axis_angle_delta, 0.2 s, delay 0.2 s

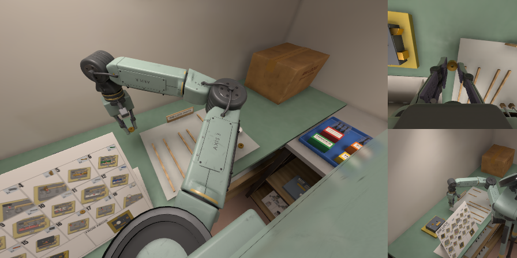R 695 -9 120, 0 0 -100, 10 -100 0, 23. Base. Head -30 48. Camera 224 -39 540, 58 -34 -74, -50 -87 0

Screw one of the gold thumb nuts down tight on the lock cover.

position: 0.8 5.6 0.0; rotation: 0.01 -0.04 1.00 17.4; gripper: 1.4
base: 0.0 0.0 0.0
